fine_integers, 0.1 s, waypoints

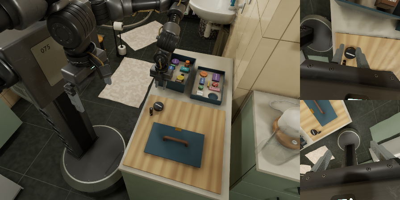R 372 -109 460, 0 0 -100, 0 -100 0, 110. L 374 318 110, 0 0 -100, 99 12 0, 34. Camera 692 -347 868, -32 56 -77, 86 51 0
37161,-10916,45952,31401,33,-1,11000,37403,31842,10975,20849,23498,25,3353

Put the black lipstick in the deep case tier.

37097,-10971,45964,31407,93,-5,11000,38633,22963,10860,20750,23597,11,3653
